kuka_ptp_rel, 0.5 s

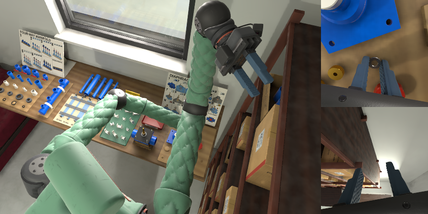R joints 86 -10 -2 106 40 89 73, 423 -308 1090, -63 -76 -13, 4 -20 98, 40. L joints 72 8 -110 78 -105 65 -42, 731 -146 13, 0 0 -100, 88 -47 0, 20. Torso joints 845. Base. Camera 46 -250 1482, 49 23 -84, 44 -90 1

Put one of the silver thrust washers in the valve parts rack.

L: PTP_REL {A1 -0.04, A2 0.06, A3 -0.01, A4 0.06, A5 0.00, A6 -0.01, A7 -0.01}
L: GRIP(34.6)
